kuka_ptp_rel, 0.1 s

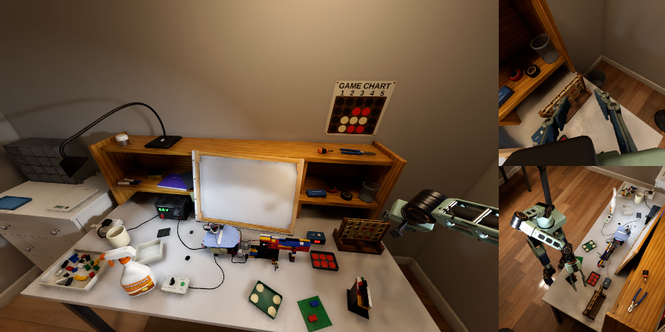R joints 68 55 73 107 -99 45 70, 647 -203 301, 60 -21 -77, -33 -94 0, 60. Torso joints 404. Base. Head 22 30. Camera 4 169 825, 80 32 -50, 38 -93 0

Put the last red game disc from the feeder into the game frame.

END
